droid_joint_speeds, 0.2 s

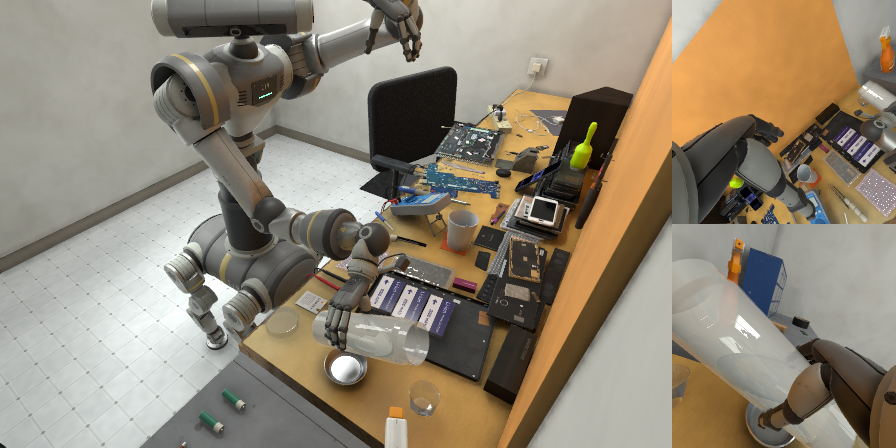R joints 47 -7 0 76 -65 -87 99, 695 -298 99, 39 -36 -85, -16 -93 32, 67, tips 12 1 105, 17 83 105, 3 78 105, -10 80 102, -24 82 89. L joints 126 25 -60 104 79 -115 72, 538 40 535, 0 0 -100, -100 0 0, 81, tips 13 10 103, 18 -89 104, 3 -89 105, -11 -90 102, -24 -88 86. Torso joints 211. Camera 957 -699 744, -48 63 -61, 80 60 -2

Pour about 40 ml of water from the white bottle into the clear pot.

[0.18, 0.19, -0.29, -0.46, 0.11, -0.29, 0.13, 0.35, 0.000, 0.000, 0.000, 0.003, 0.005, 0.000, 0.000, 0.000, 0.000, 0.000, 0.000, 0.000, 0.001, 0.006, -0.003, -0.01, 0.00, 0.00, 0.01, 0.00, 0.00, 0.00, 0.00, 0.000, 0.000, 0.000, 0.000, 0.000, 0.000, 0.000, 0.000, 0.000, 0.000, 0.000, 0.000, 0.000, 0.000, 0.000, 0.002]
